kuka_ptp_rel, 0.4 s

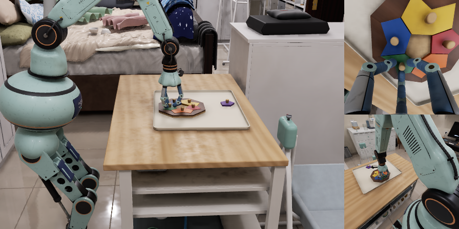R joints 2 37 109 2 27 62, 451 -13 34, -1 1 -100, 41 -91 -1, 26, tips 0 -21 146, 18 11 147, -19 10 146. Torso joints 275. Base. Camera 368 -1632 661, 5 92 -39, 100 -5 1

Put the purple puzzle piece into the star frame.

PTP_REL {A1 0.12, A2 -0.33, A3 0.10, A4 0.02, A5 0.23, A6 -0.13}
GRIP(27.3)
